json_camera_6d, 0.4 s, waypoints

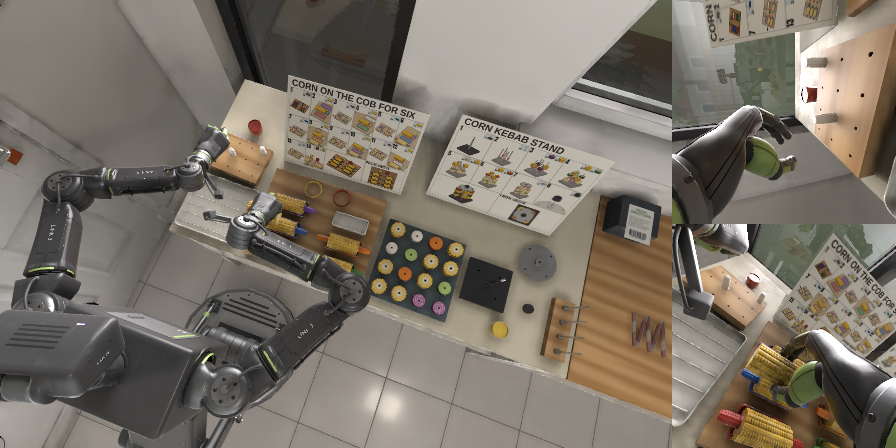R -210 -32 1083, -3 24 97, 33 -92 24, 39, tips 15 20 124, 23 74 125, 6 74 125, -10 43 56, -22 42 51. L -391 -269 1153, -44 -43 79, -77 64 -8, 27, tips 15 -26 125, 24 -68 126, 6 -68 126, -10 -41 66, -21 -39 59. Base. Camera 1159, 0 -26 -96
{"right": {"position": [-0.210, -0.032, 1.083], "rotation": [-0.945, -0.322, 0.055, 0.325, -0.916, 0.236], "gripper": 0.039, "thumb": [0.015, 0.020, 0.124], "index": [0.023, 0.074, 0.125], "middle": [0.006, 0.074, 0.125], "ring": [-0.010, 0.043, 0.056], "little": [-0.022, 0.042, 0.051]}, "left": {"position": [-0.391, -0.269, 1.153], "rotation": [0.469, 0.641, 0.608, -0.769, 0.635, -0.077], "gripper": 0.027, "thumb": [0.015, -0.026, 0.125], "index": [0.024, -0.068, 0.126], "middle": [0.006, -0.068, 0.126], "ring": [-0.010, -0.041, 0.066], "little": [-0.021, -0.039, 0.059]}, "base": [0.000, 0.000, 0.000]}

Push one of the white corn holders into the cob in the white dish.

{"right": {"position": [-0.055, -0.028, 1.080], "rotation": [-0.947, -0.315, 0.059, 0.319, -0.917, 0.238], "gripper": 0.024, "thumb": [0.017, 0.041, 0.119], "index": [0.022, 0.063, 0.124], "middle": [0.005, 0.064, 0.123], "ring": [-0.010, 0.042, 0.056], "little": [-0.022, 0.042, 0.051]}, "left": {"position": [-0.344, -0.251, 1.148], "rotation": [0.244, 0.574, 0.782, -0.832, 0.538, -0.135], "gripper": 0.027, "thumb": [0.015, -0.026, 0.125], "index": [0.024, -0.068, 0.126], "middle": [0.006, -0.068, 0.126], "ring": [-0.010, -0.041, 0.067], "little": [-0.021, -0.039, 0.059]}, "base": [0.000, 0.000, 0.000]}
